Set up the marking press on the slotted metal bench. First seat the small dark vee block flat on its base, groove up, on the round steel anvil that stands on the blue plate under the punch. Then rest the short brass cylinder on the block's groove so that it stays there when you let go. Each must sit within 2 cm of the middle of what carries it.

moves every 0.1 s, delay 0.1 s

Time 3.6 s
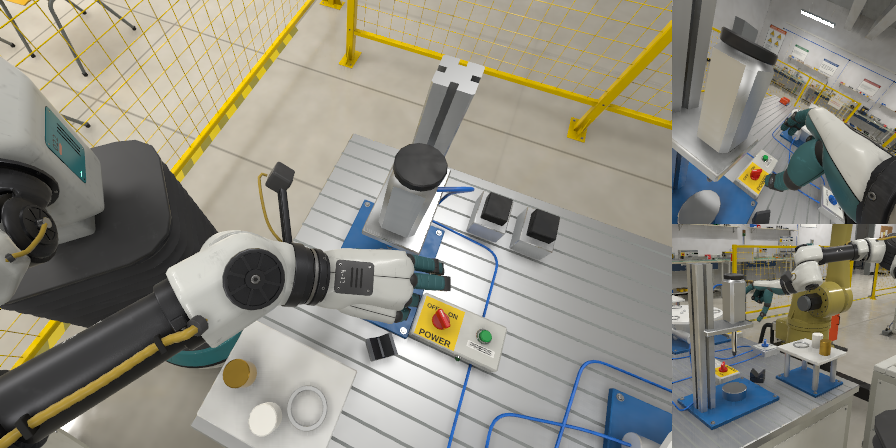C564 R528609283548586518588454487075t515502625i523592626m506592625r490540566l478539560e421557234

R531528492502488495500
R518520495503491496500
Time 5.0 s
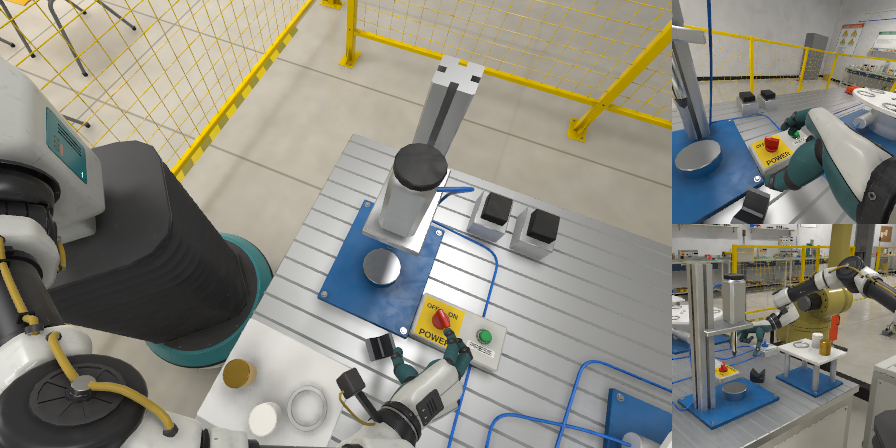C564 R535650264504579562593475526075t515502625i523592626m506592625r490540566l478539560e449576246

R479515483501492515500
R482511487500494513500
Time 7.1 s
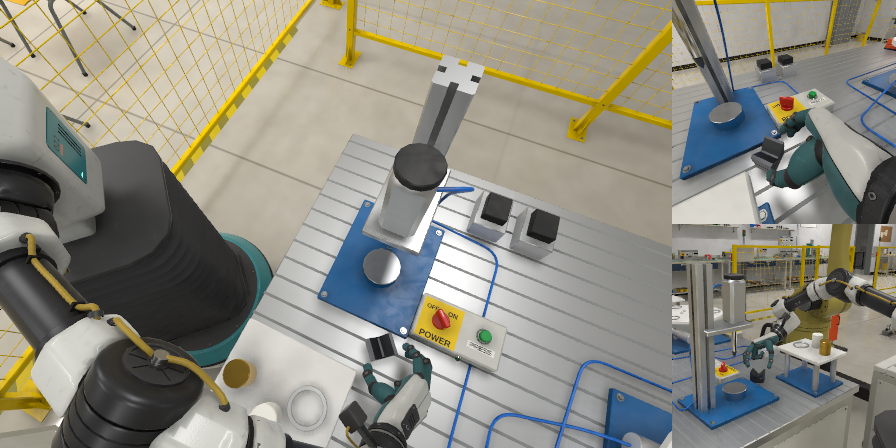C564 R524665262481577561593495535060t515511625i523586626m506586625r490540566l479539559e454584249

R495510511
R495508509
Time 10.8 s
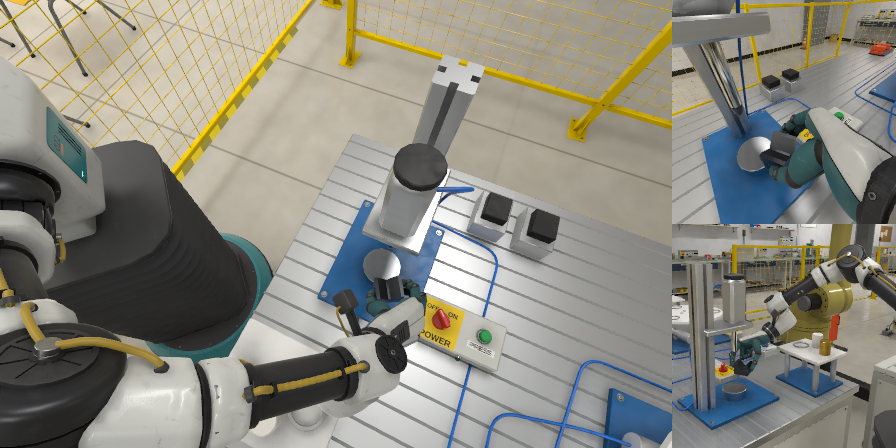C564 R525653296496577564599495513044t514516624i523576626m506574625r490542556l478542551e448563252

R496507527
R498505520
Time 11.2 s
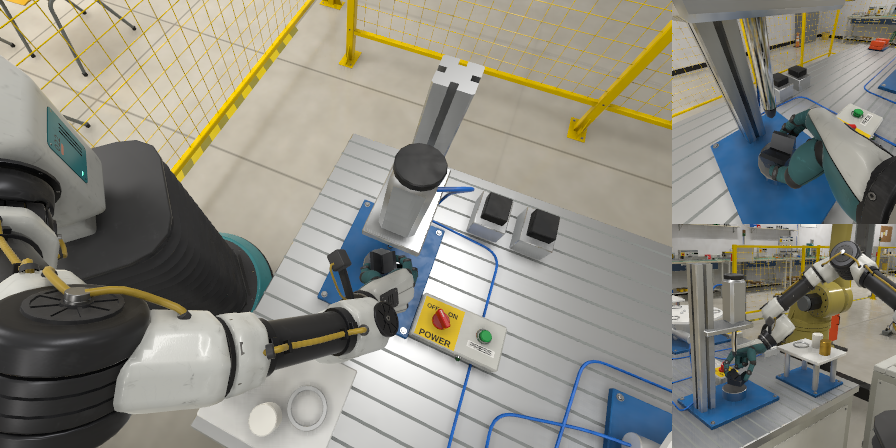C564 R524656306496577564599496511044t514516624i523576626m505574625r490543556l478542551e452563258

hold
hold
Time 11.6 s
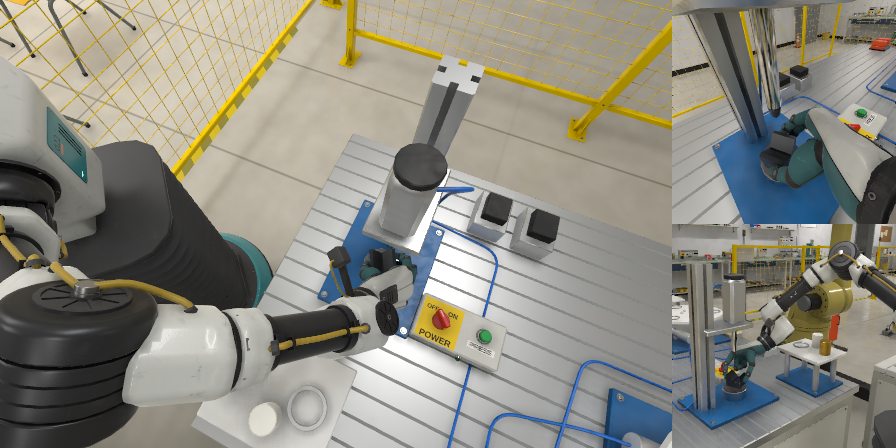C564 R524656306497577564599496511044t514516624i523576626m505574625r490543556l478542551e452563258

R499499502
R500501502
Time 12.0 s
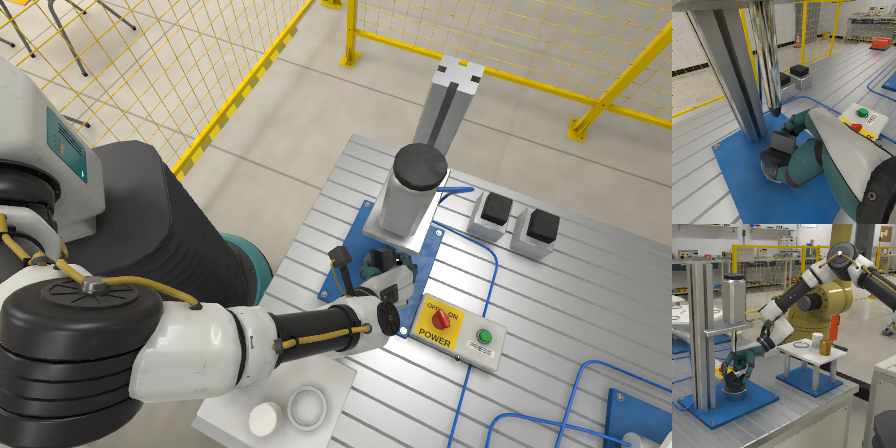C564 R525658307496577564599496511044t514516624i523576626m505574625r490543556l478542551e453563260

R500501502
R498500501
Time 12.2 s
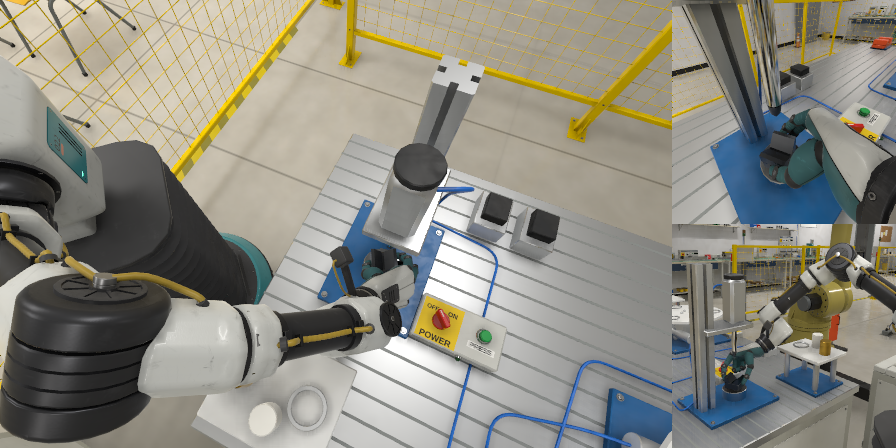C564 R525659307496577564599496511044t515516625i523576626m505574625r490543556l478542551e454564260

R498499500
R498500500
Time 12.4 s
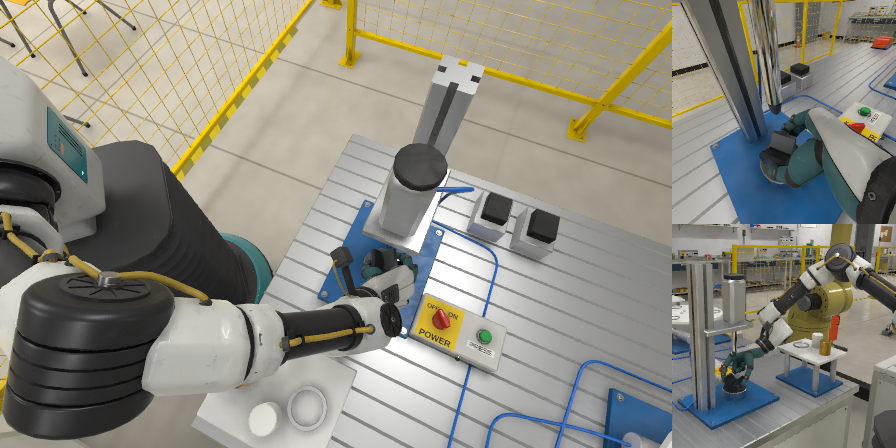C564 R525659307497577564599496511044t515516625i523576626m506574625r490543556l478542551e454564260

hold
R499497500
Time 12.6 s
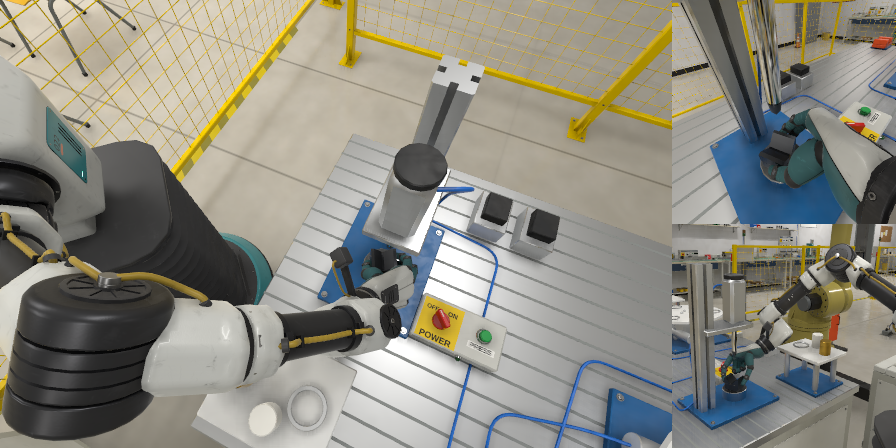C564 R525659307497577564599495511044t516516625i523576626m506574625r490543556l478542551e454564260

R499497500500500500500
hold
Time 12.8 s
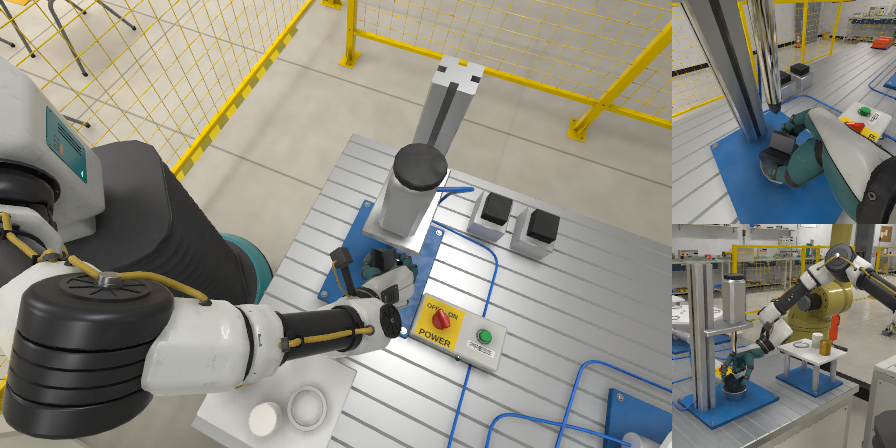C564 R525659307497577564599495511044t516515625i523576626m506573625r490543556l478542551e454564260

hold
R498497501
hold
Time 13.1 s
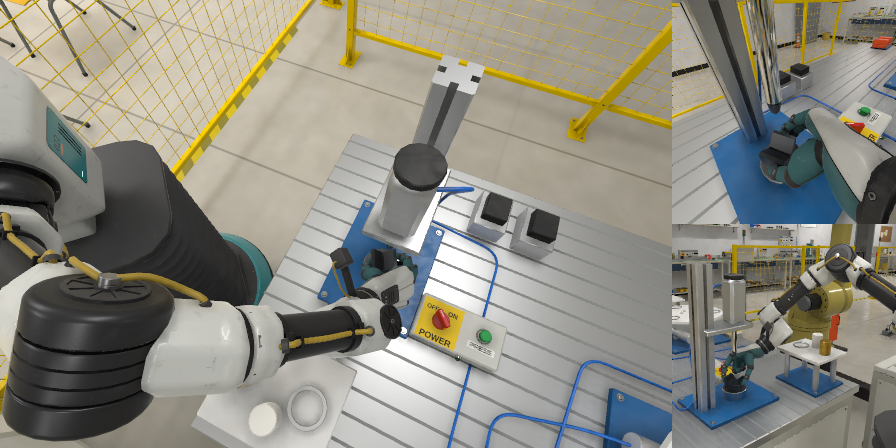C564 R525659307497577564599495511044t516515625i523576626m506573625r490543556l478542551e454564260

R498498501t503528493i499486497m500487496
Rt501507499i500497499m500497499
Rt500498500i500502500m500501500
Rt500497500i500503500m500503500
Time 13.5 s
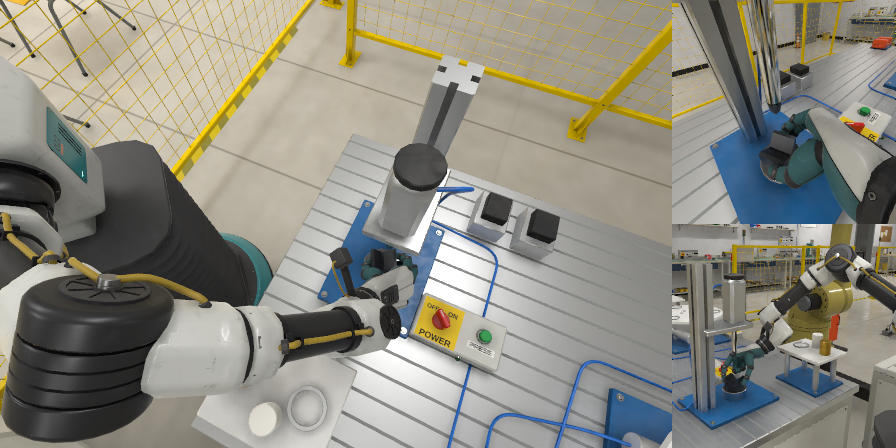C564 R525659307497577564599495511046t515514624i523577625m506575625r490543556l478542551e454564260

Rt500493500i500506500m500506500r500500501l500500501
Rt500487499i500515499m500515499r500498504l500498504
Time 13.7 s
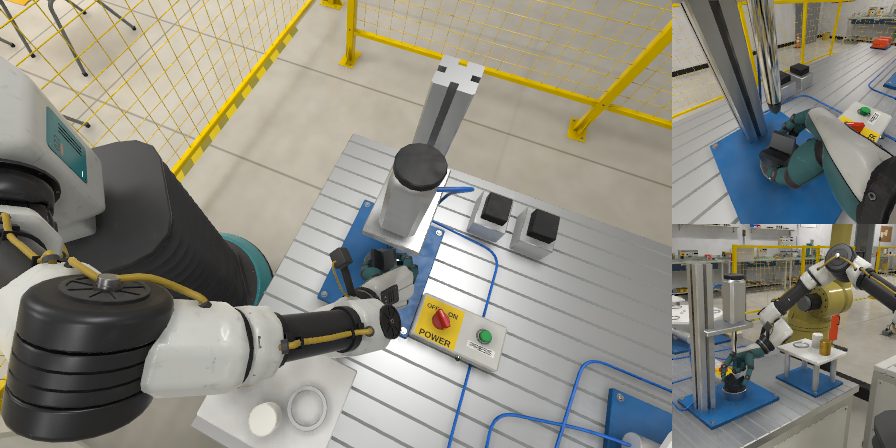C564 R525659307497577564599495511050t515512625i523579626m506576625r490543556l478542551e454564260

Rt500492500i500510500m500512500r500499504l501497504
Rt500497500i500504500m500506500r500498506l500499504
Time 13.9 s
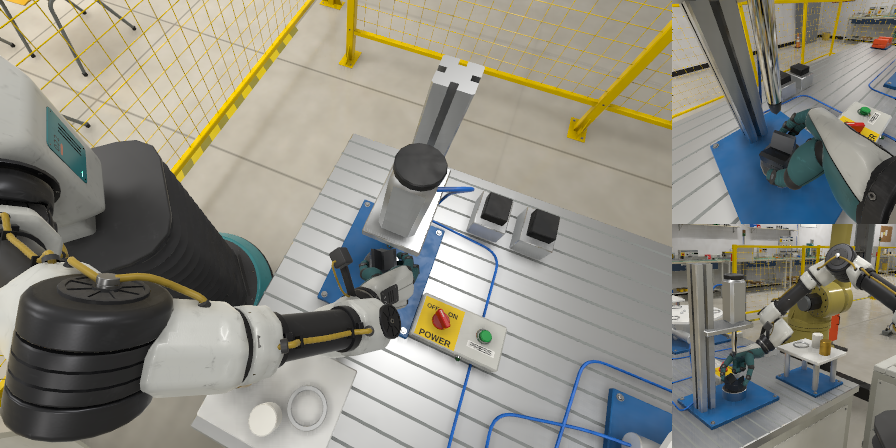C564 R525659307497577564599495511068t515504624i523588625m506586625r490542558l478540553e454564260

Rt500502500l500500502
Rr500500504l500500502
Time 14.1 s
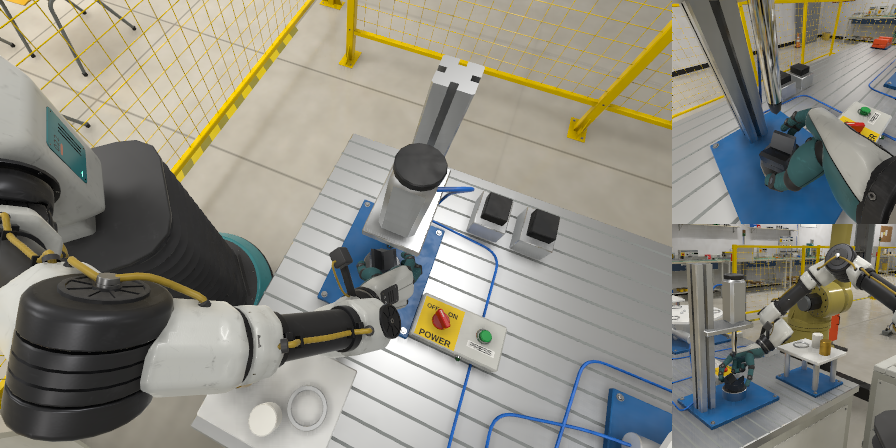C564 R525659307497577564599495511071t515503624i523589625m506589625r490541562l478540555e454564260

Rr500500502
Rr500500502l501500502
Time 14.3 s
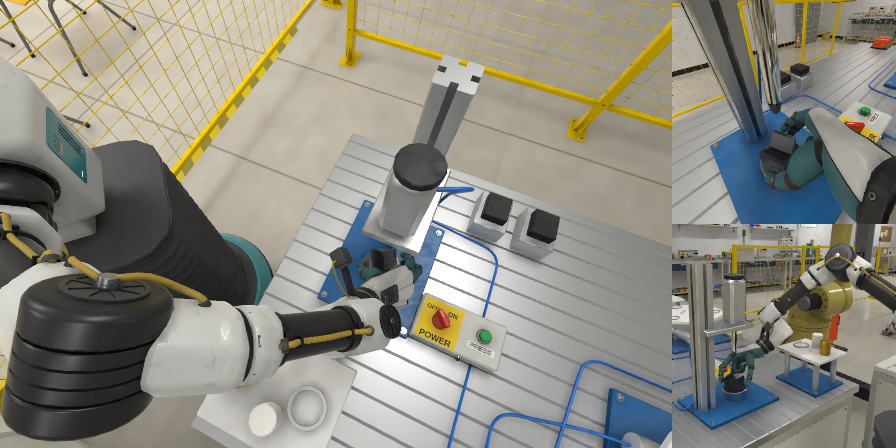C564 R525659307497577564599495511069t515505624i523589625m506588625r490540565l479539557e454564260

Rr500500502
Rr500500502l500500502
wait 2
R500499500l501500501
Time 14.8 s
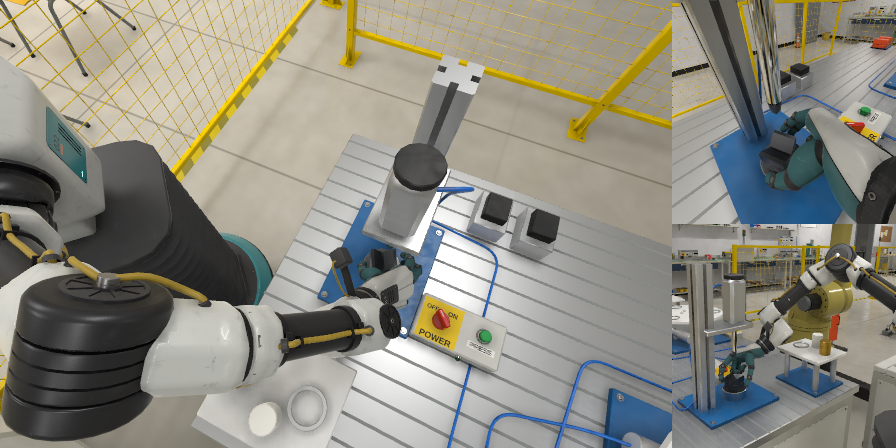C564 R525659307497577564599495511069t515505624i523589625m506588625r490540566l478539559e454564260

hold
R499498501
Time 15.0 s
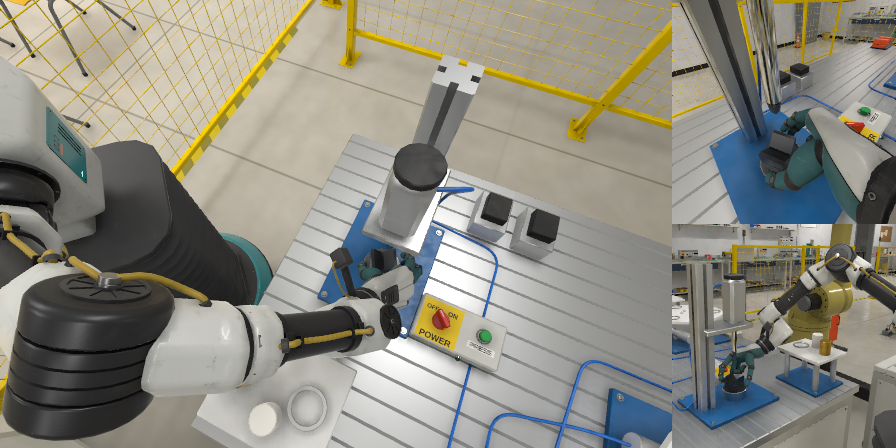C564 R526659307497577564599495511069t515505624i523589625m506588625r490540566l479539559e454565260

hold
hold
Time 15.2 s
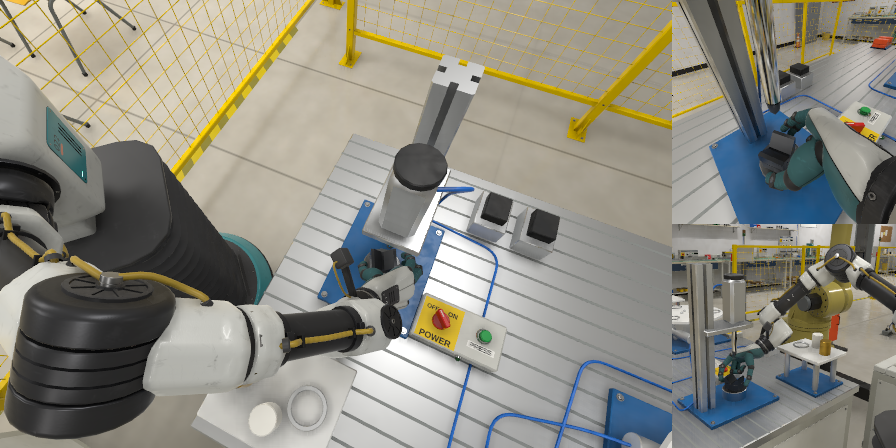C564 R525659307497577564599495511069t515505624i523589625m506588625r490540566l479539560e454564260

R499492491
R500484482
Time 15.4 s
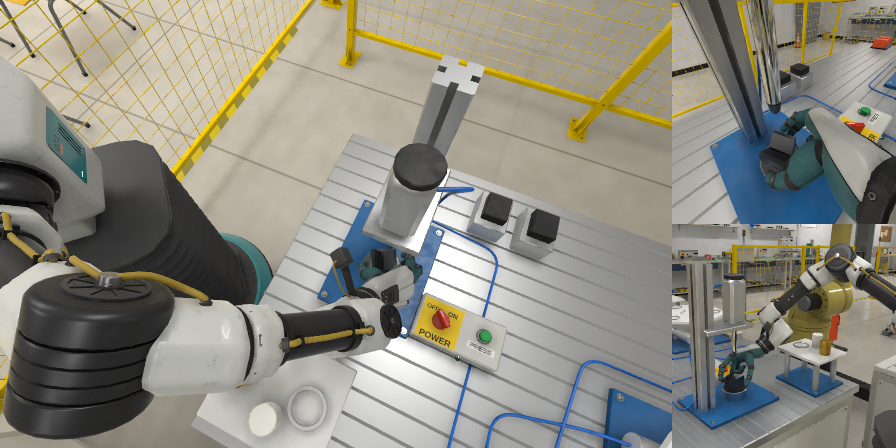C564 R525658306497577564599495511068t515505624i523589625m506588625r490540566l479539560e454564259

R501477474500502498500
R503474472500505496500
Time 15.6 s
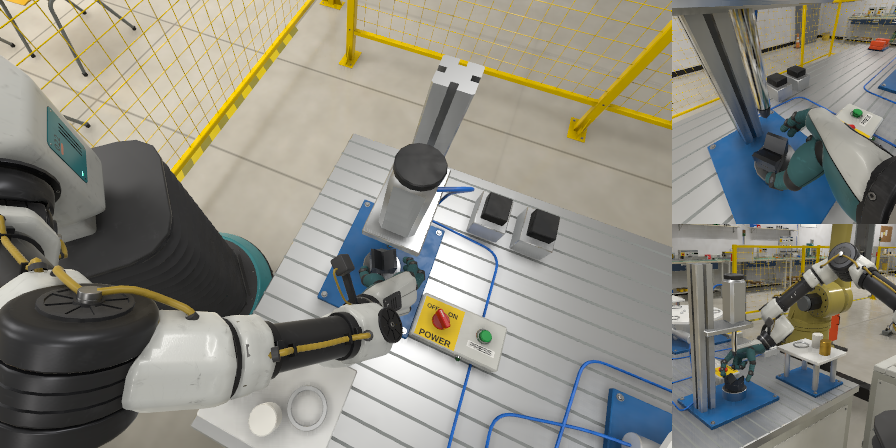C564 R526654301498577564599495510068t515505624i523589625m506588625r490540566l479539560e450563255

R503476477498512493500
R501481486497518491500
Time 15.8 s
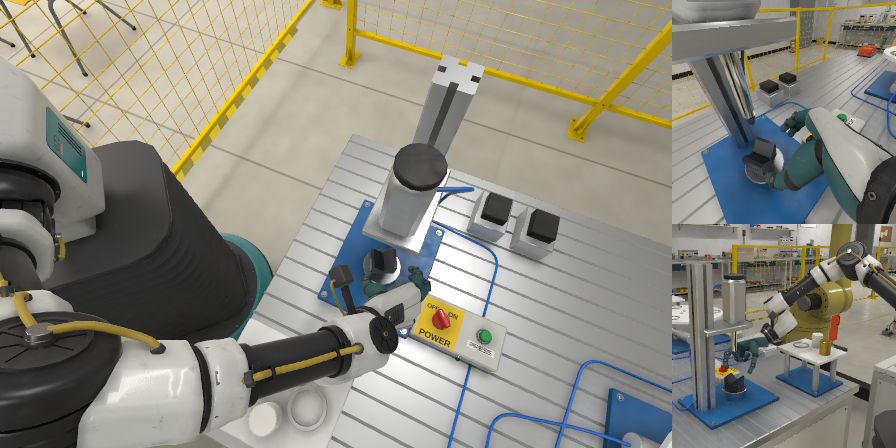C564 R527649295506577564599490502068t515505624i523589625m506588625r490540566l479539560e444563248

R497487494495515493500
R494492497495510497500
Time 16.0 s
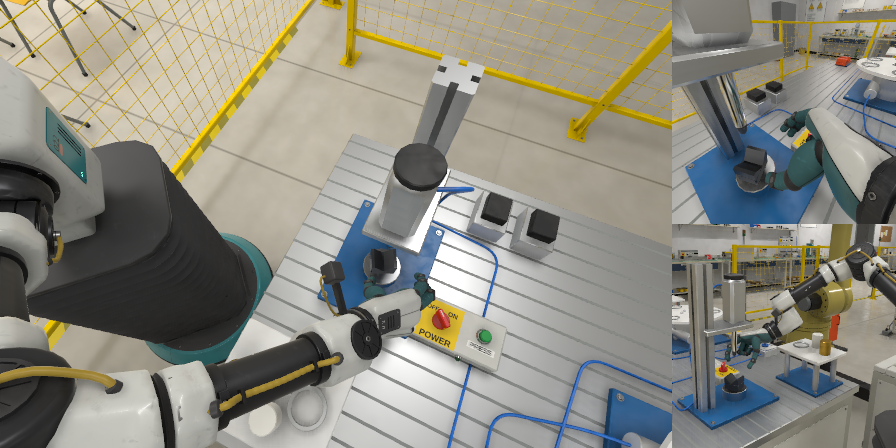C564 R528647293518578560598484491068t515505624i523589625m506588625r490540566l479539560e439564242

R494494499495506499500
R494494499495506498500
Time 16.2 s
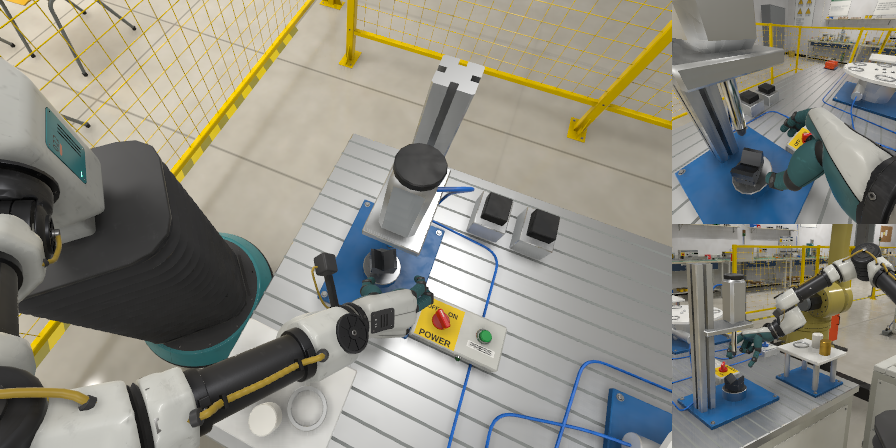C564 R527646293521580556598483487068t515505624i523589625m506588625r490540566l479539560e438563241

R494493499495506498500e490509486
R489491497491508500500e483518477
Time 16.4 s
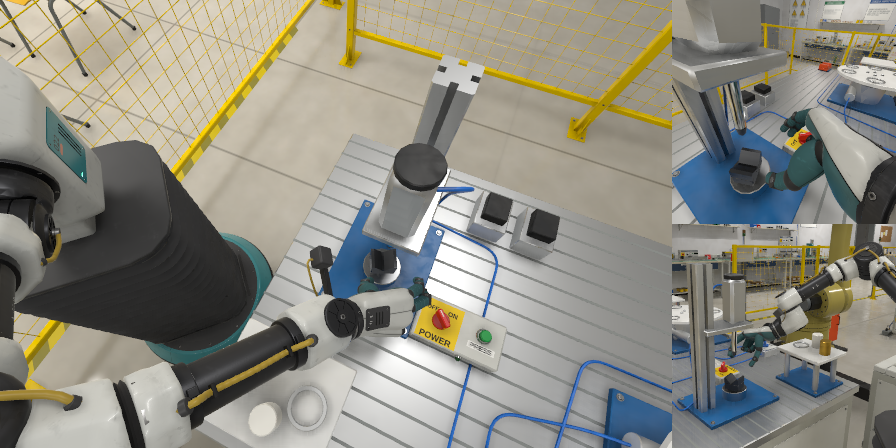C564 R526645292525581552597481483068t515505624i523589625m506588625r490540566l479539560e435564239

R482488494486509503500e482513481
R474486494481510506500e483499489
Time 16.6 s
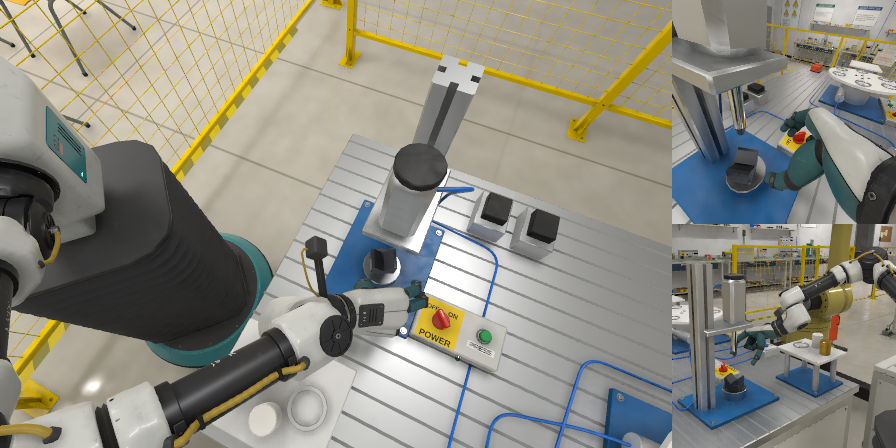C564 R523643290527586543596481478068t515505624i523589625m506588625r490540566l479539560e431567234

R468483492478509508500e485488497
R463482490476508509500e486483501
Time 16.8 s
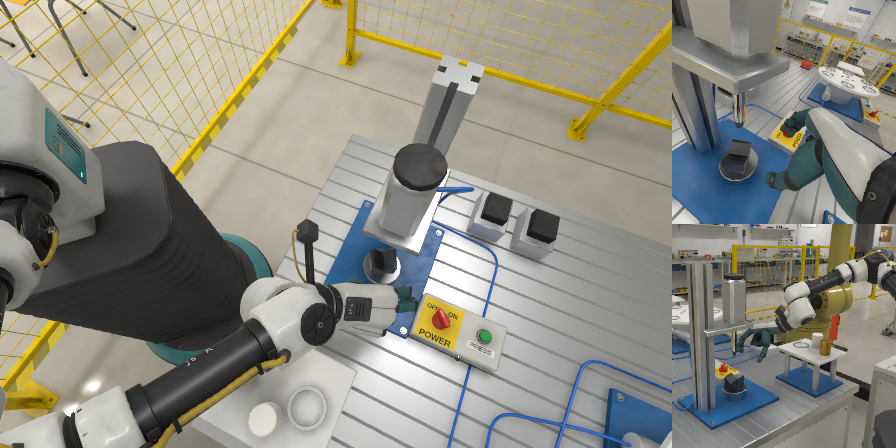C564 R517640288525593528595483474068t515505624i523589625m506588625r490540566l479539560e428565233

R460481487475507510500e487478504
R457483484474506512500e487476508
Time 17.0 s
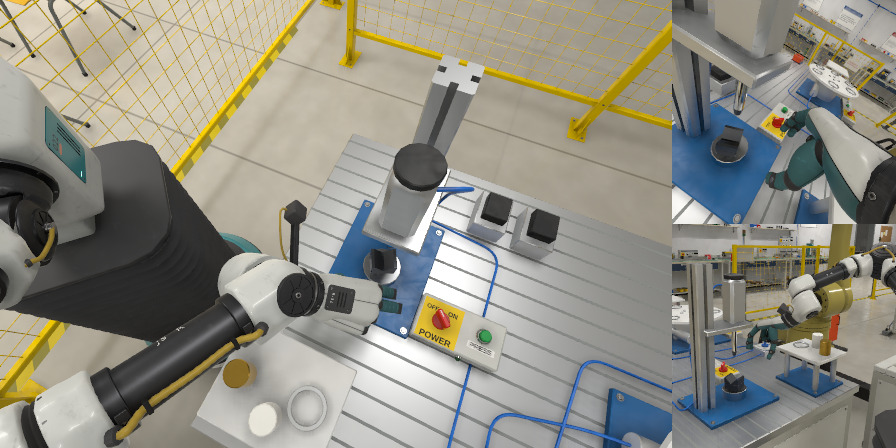C564 R508637284519598511595484472068t515505624i523589625m506588625r490540566l479539560e425560234

R456482483475505512500e487475510
R454481482475505513500
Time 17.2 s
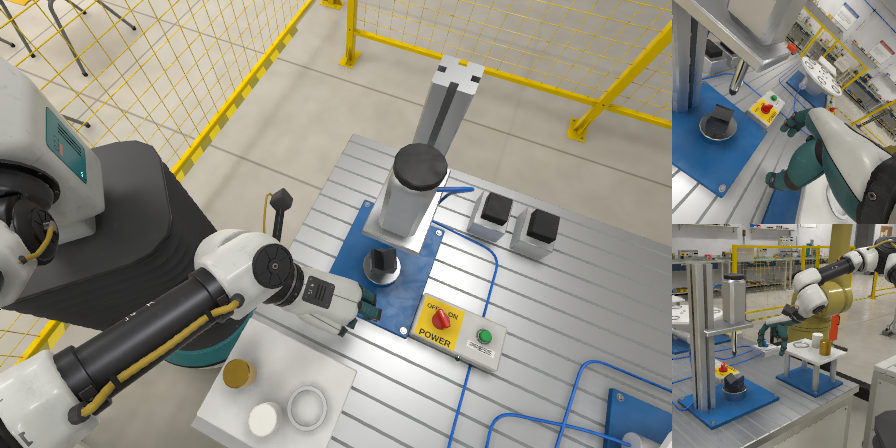C564 R499634280511599493595487471068t515505624i523589625m506588625r490540566l479539560e422555236

R453482481475505513500
R454484481476504513500
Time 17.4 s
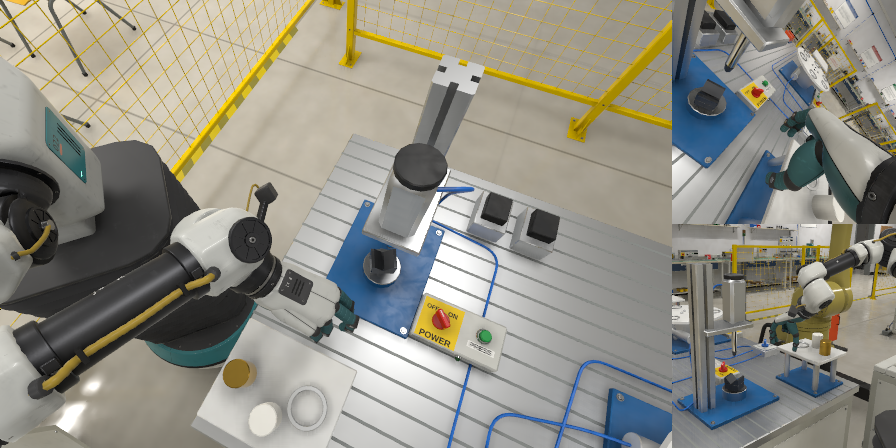C564 R489630275502597476595491470068t515505624i523589625m506588625r490540566l479539560e420548240

R456486481478504512500
R460487482479503512500
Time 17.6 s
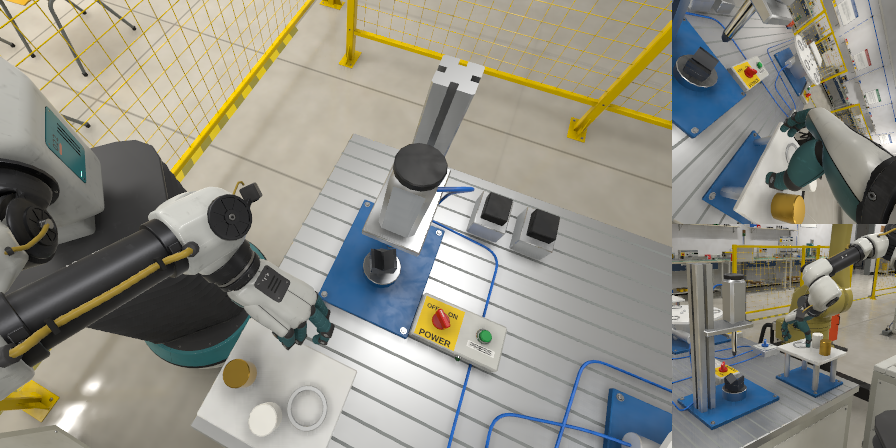C564 R480628271493592461595494469068t515505624i523589625m506588625r490540566l479539560e417545242

R466489484482503510500
R472491487484503509500
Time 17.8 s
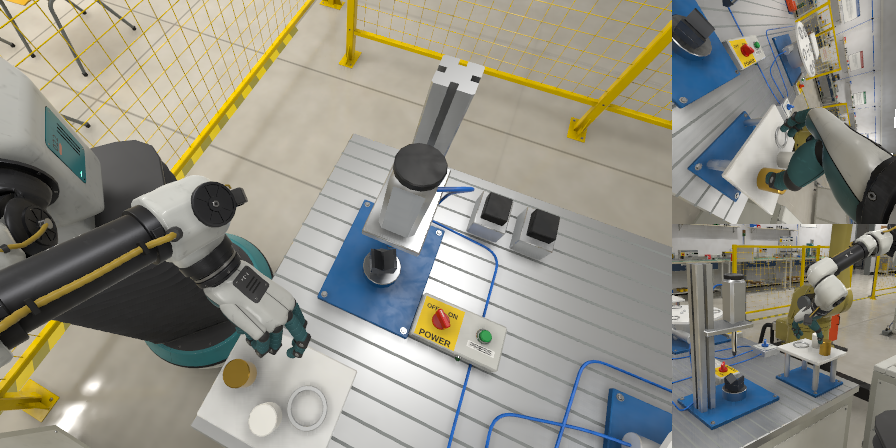C564 R472625266486585450595497468068t515505624i523589625m506588625r490540566l479539560e416542244

R477492490487502507500
R484494494491501505500
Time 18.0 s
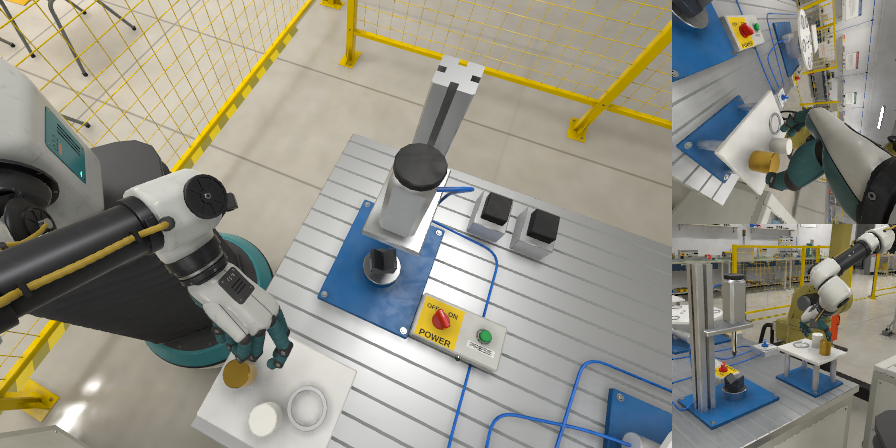C564 R467624264480579442594499466068t515505624i523589625m506588625r490540566l479539560e416540246

R492496498496501502500
hold
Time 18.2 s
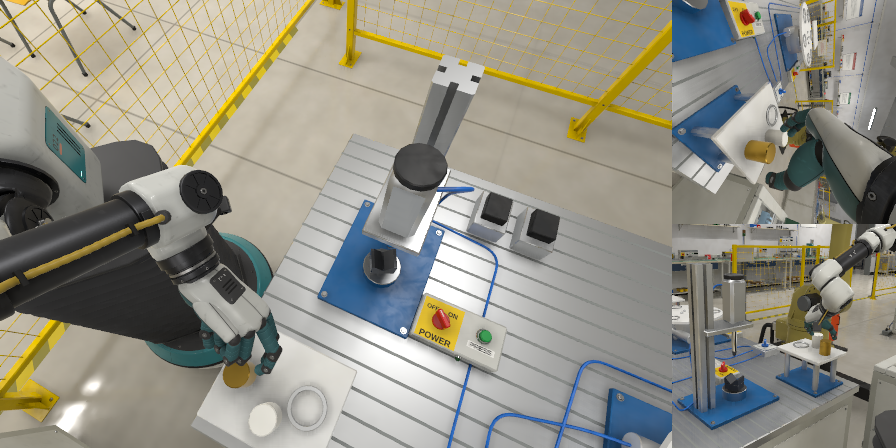C564 R465623263479577440594499466068t515505624i523589625m506588625r490540566l479539560e415539247

hold
hold
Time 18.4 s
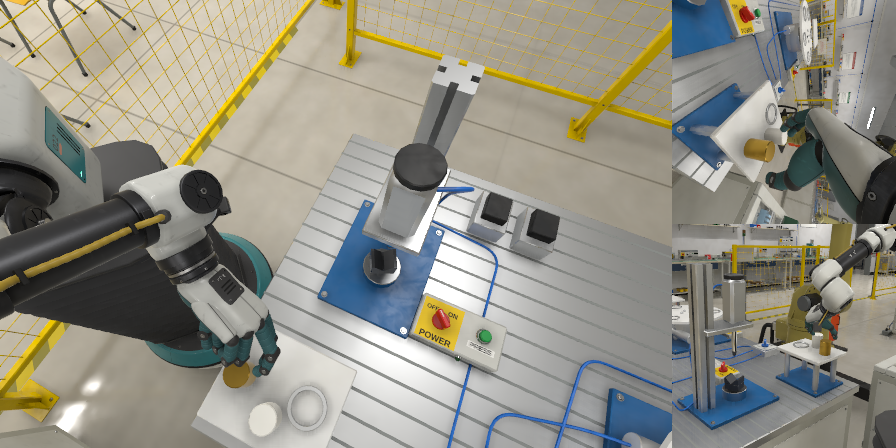C564 R465623263478577440594500465068t515505624i523589625m506588625r490540566l479539560e415539247

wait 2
R500499502
hold
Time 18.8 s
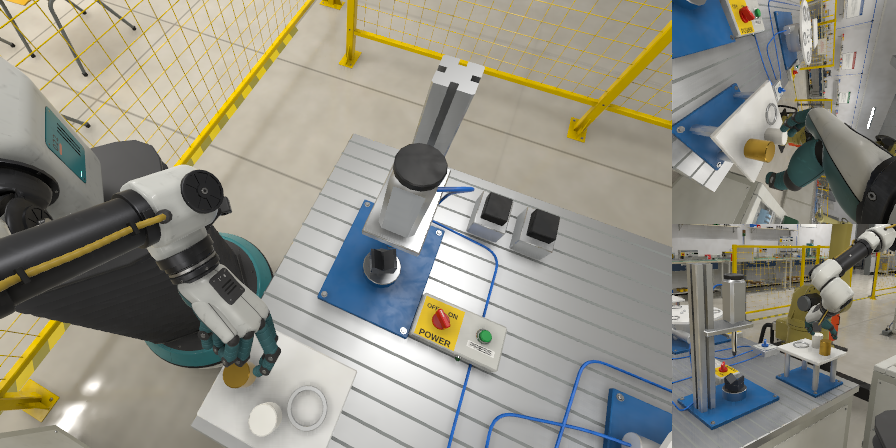C564 R465623263478577440594500465068t515505624i523589625m506588625r490540566l479539560e416539247

hold
hold
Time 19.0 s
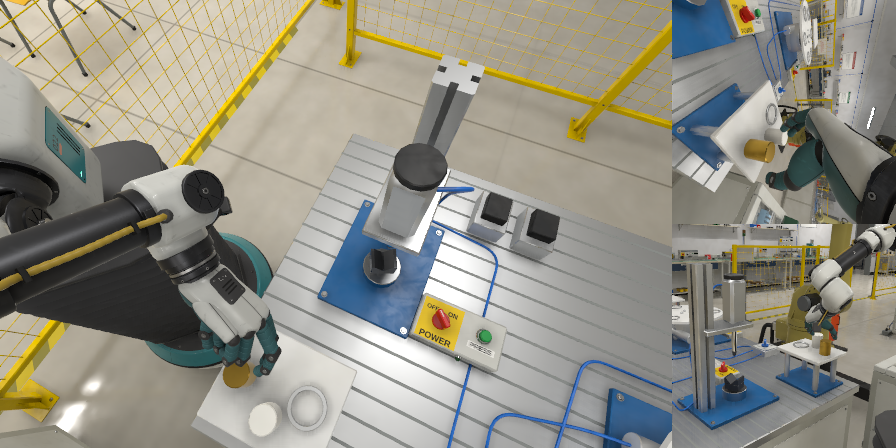C564 R466623263478577440594500465068t515505624i523589625m506588625r490540566l479539560e416539248

R500507499t500504500i500499500m501498500
R500516496500500501500t500515500i500493500m500493499r500500498l500500498
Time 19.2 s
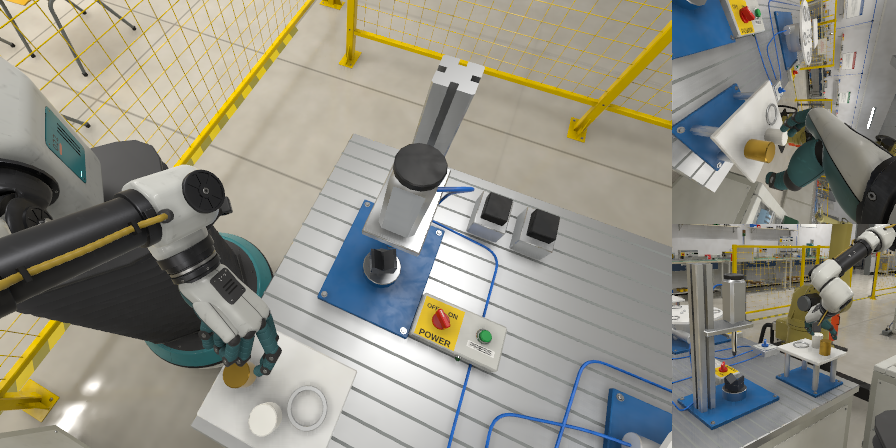C564 R466623263478577440594499465068t515505624i523589625m506588625r490540566l479539560e416540247

R500521494t500506500i500498500m500498500r500500499l500499500
R499520494t501515499i500491500m500492499r500500498l500500498
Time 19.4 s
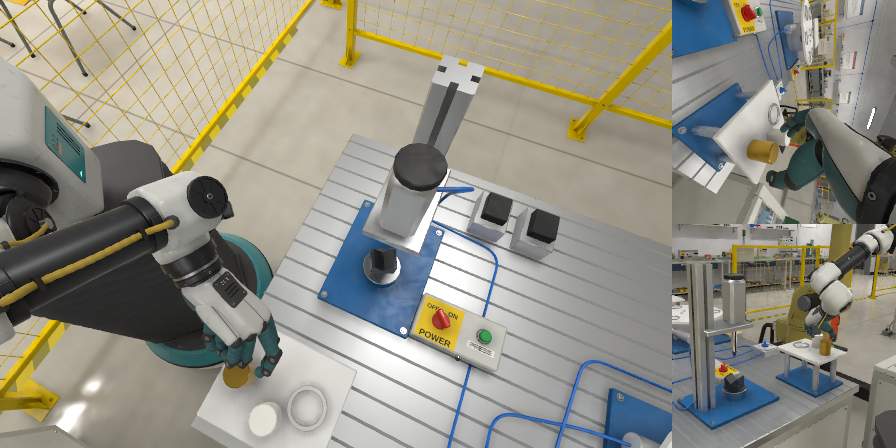C564 R466628261478577440594500465056t515513624i523585625m506584625r490540565l479539559e419545243

R498516495t500494500i500501500m500501501r500500501l500500501
R497513497
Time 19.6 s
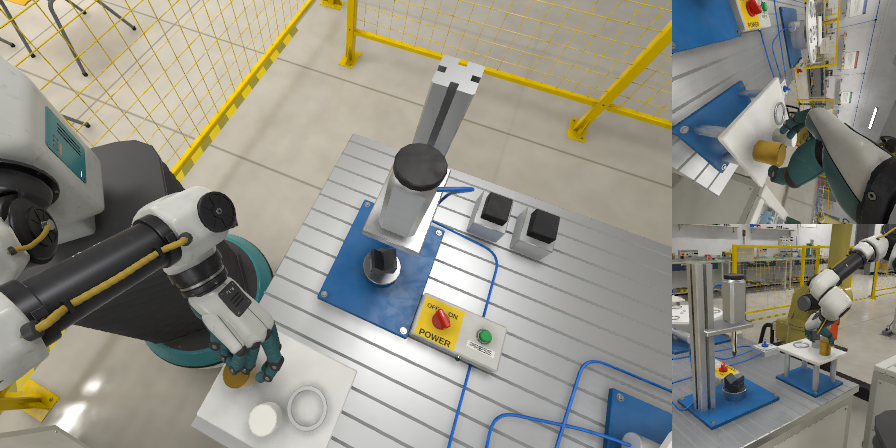C564 R466632260477577440594501465048t516519624i523582626m506581625r490540565l479539558e421550239

R497510498
R498507499i500501500
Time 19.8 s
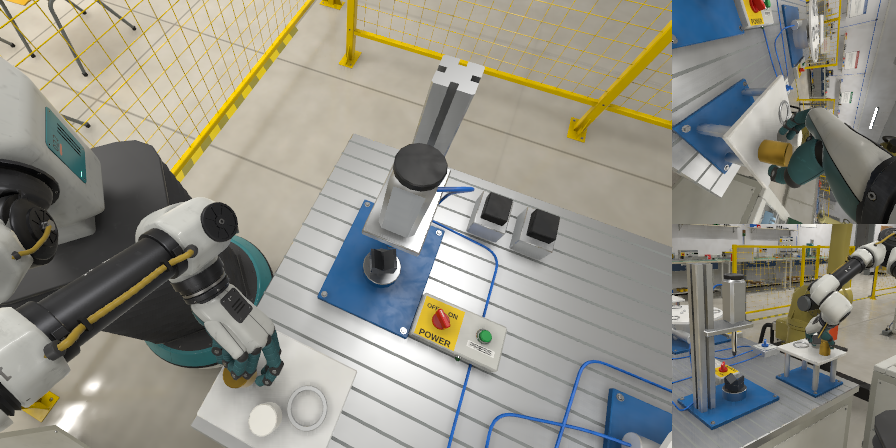C564 R465635259478577440594501465058t515511624i523584625m506584626r490540566l479539559e422554236

hold
R499500502
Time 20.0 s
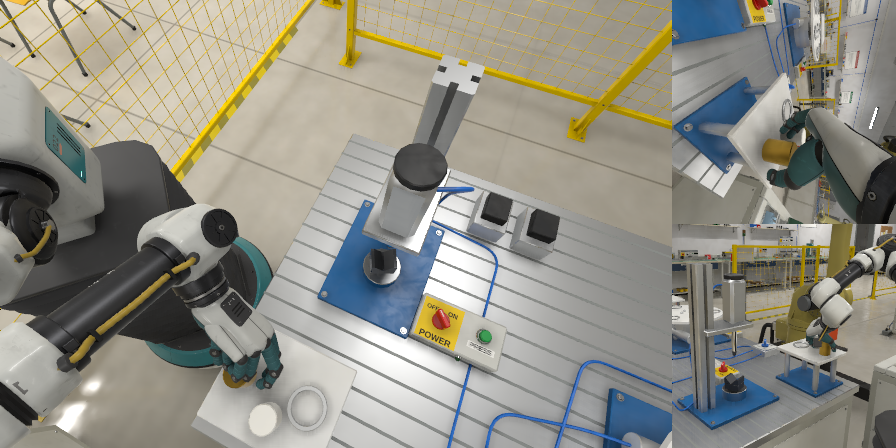C564 R465636258478577440594501465061t515509624i523585625m506585626r490540566l479539559e423557235

R499499502499500500500
hold
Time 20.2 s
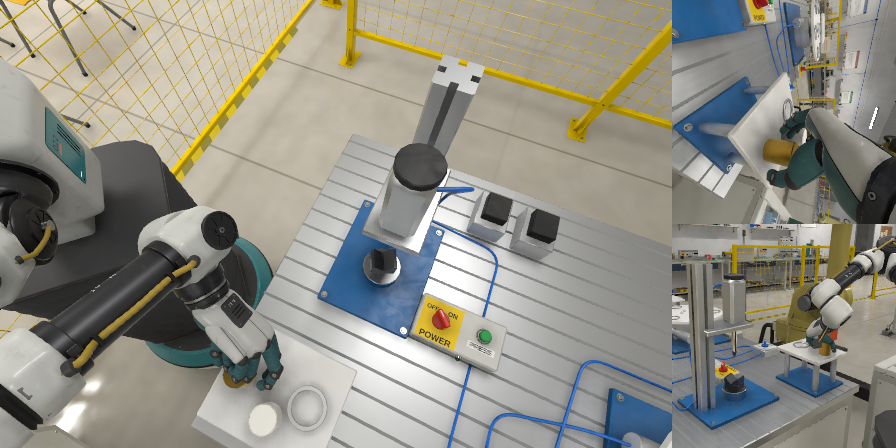C564 R465636258478577440594500465061t515509624i523585625m506585626r490540566l479539559e423557235

R500498502
Rt500505500i500495500m500495500
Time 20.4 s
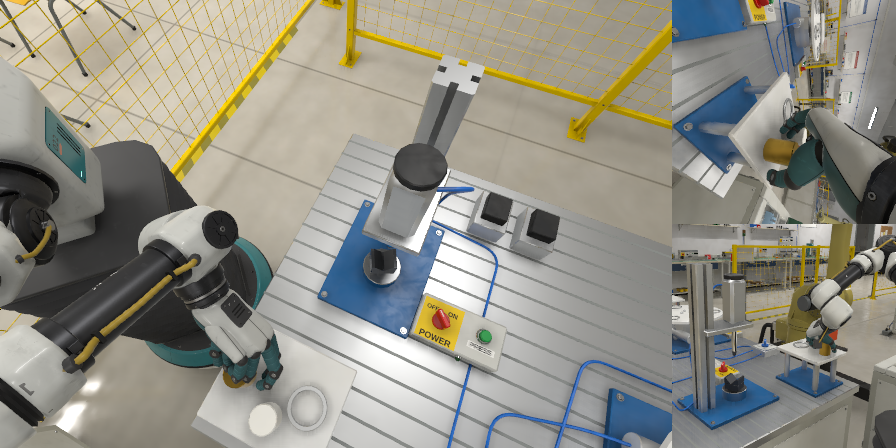C564 R465636258477576440594500465061t515509624i523585625m506585626r490540566l479539559e423556235

hold
Rt500505500i500495500m500495500
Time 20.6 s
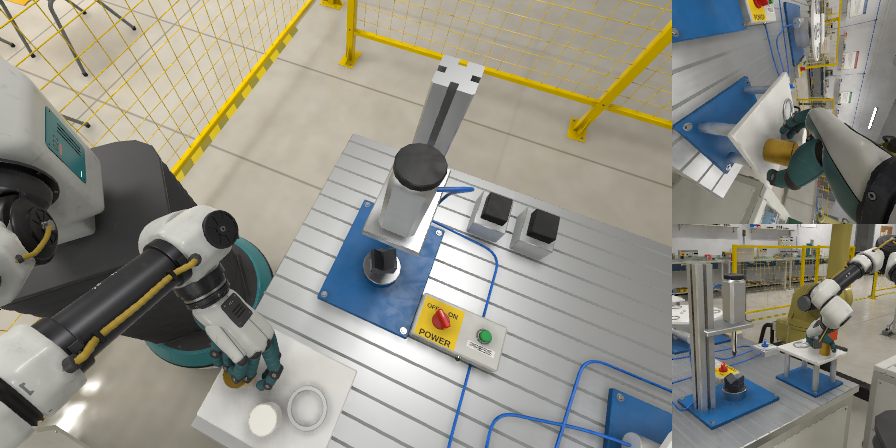C564 R465636258477576440594500465056t515511624i523582626m506582626r490540566l479539559e423556235

Rt500504500i500495500m500494500
Rt500504500i500495500m500494500
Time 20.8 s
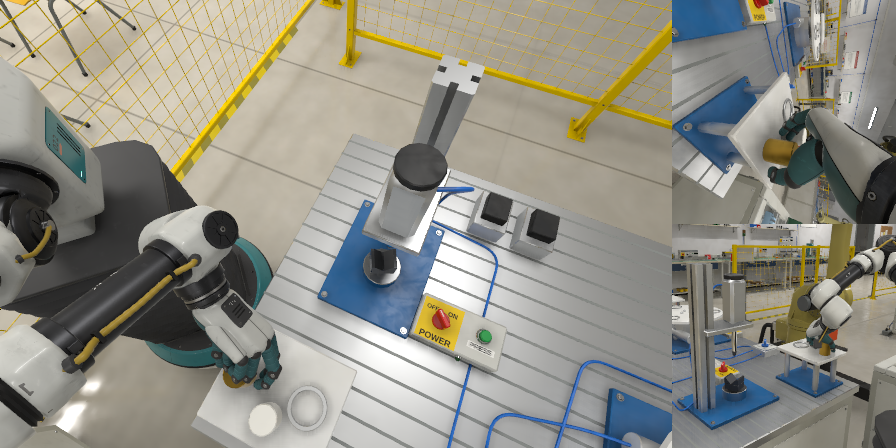C564 R465636258477576440594500465050t515514624i523579626m506579626r490540566l479539559e423556235

Rt500504500i500495500m500494500
Rt500504500i500495500m500494500
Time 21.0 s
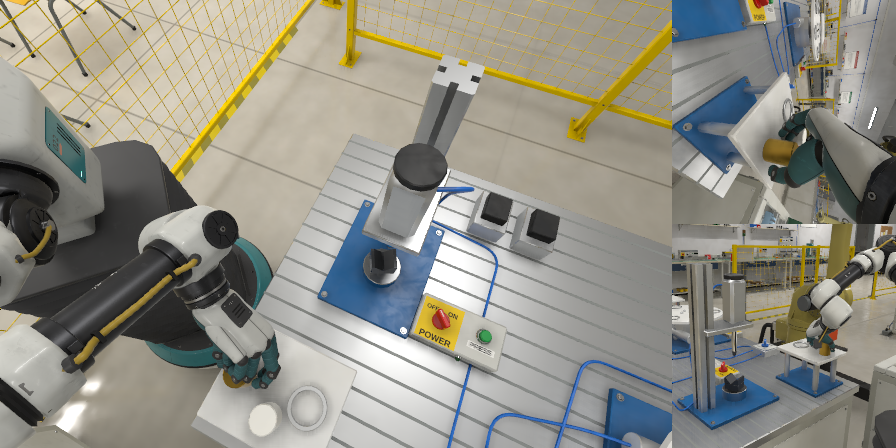C564 R465636258477576440594500465044t515516624i523576626m506575626r490540566l479539559e423556235

Rt500504500i500495500m500494500
Rt500504500i500495500m500499499
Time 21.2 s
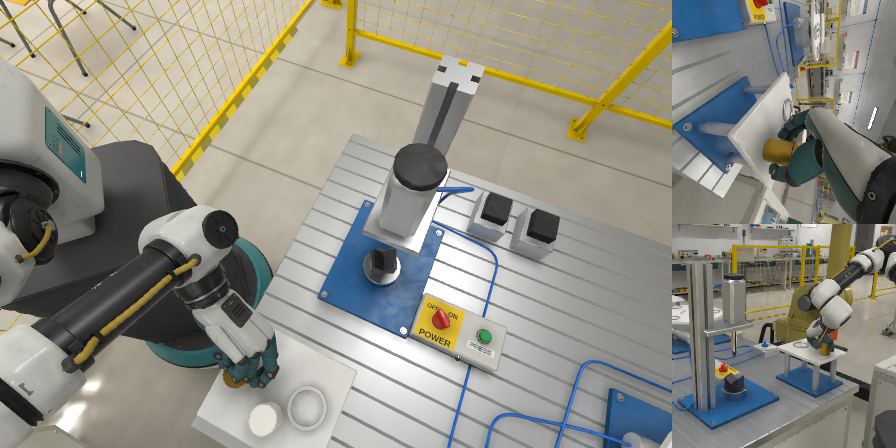C564 R465636258477576440594500465039t515519624i523573626m506572626r490540566l479539559e423556235

Rt500504500i500495500
Rt499500500i500494500
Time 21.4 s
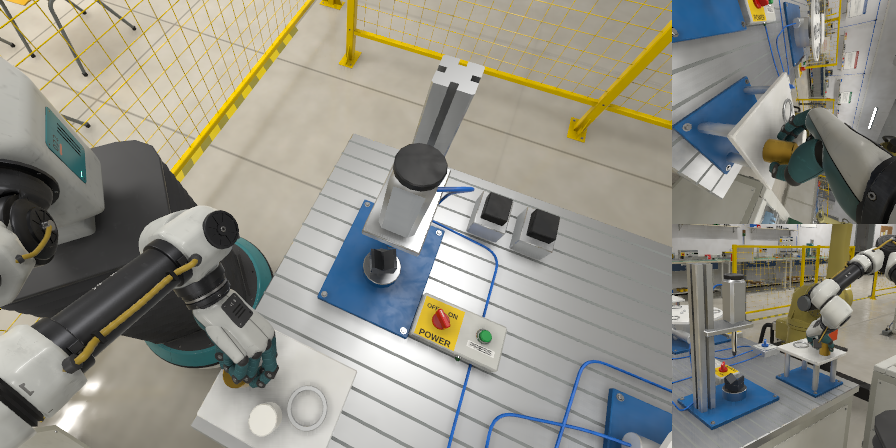C564 R465636258477576440594500465036t515520625i523570626m506572626r490540566l479539559e423556235

Rt500507499i500496499m500494499r500500499
Rt502522494i499489497m500487496r500500497l500500498
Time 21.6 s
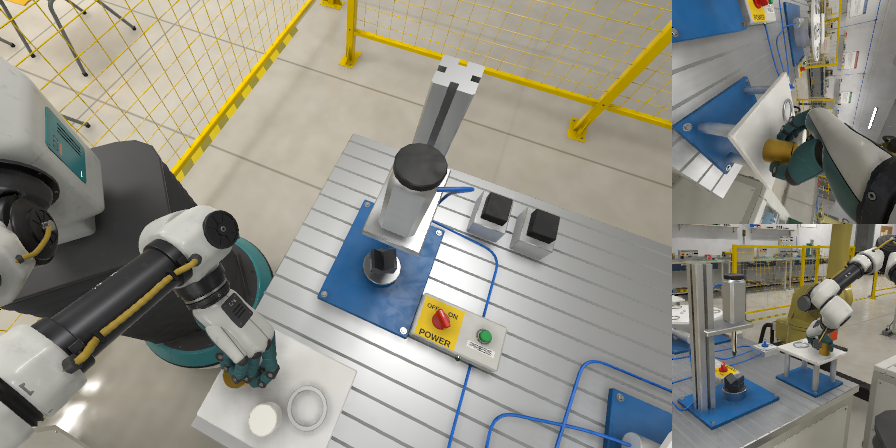C564 R465636258477576440594500465036t515520625i524569626m506572625r490540566l479539559e423556235

Rt504537487i498483494m500482493
Rt504539485i498481494m499481493r500500497l501500497
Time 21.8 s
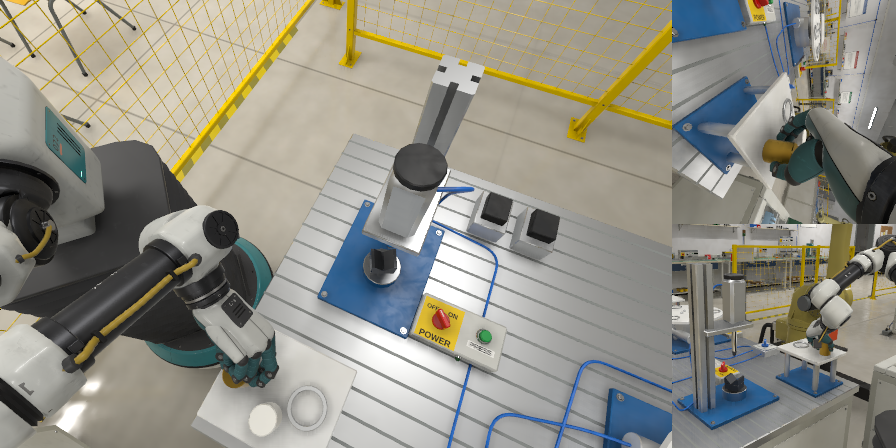C564 R465636258477576440594500465033t515522624i524568625m506570625r490540564l479539558e423556235

Rt504539485i497480494m499480493r500500497
Rl501501498
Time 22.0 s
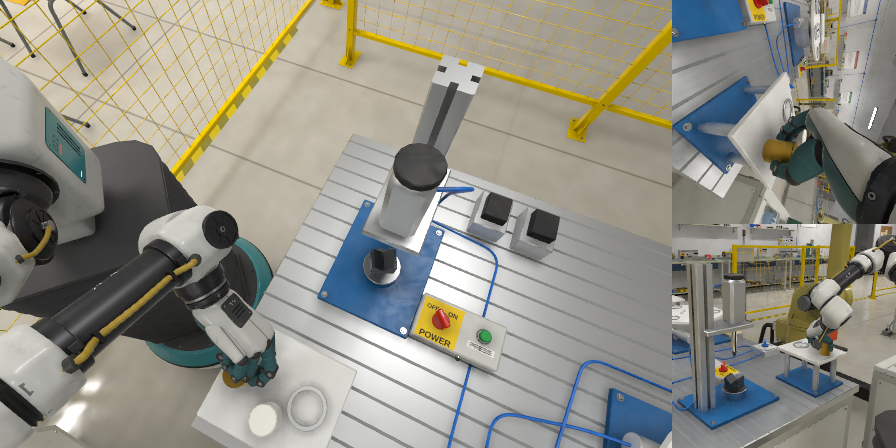C564 R465636258477576440594500465031t515523624i524568625m506570625r490540563l479539557e423556235

Ri497480493m499480492r500500497l500500498
Rl500500498
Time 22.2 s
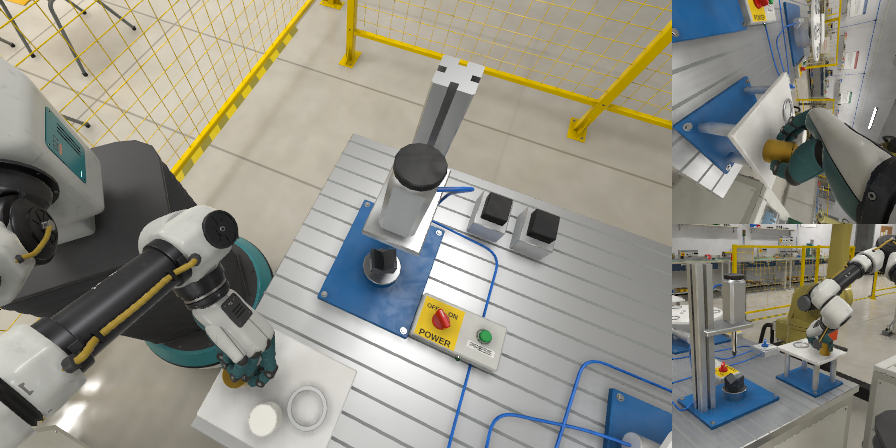C564 R465636258478576440594500466031t515523624i523568626m506570625r491540561l479540555e423556235

R499496502r500500497l500500498
R499483502
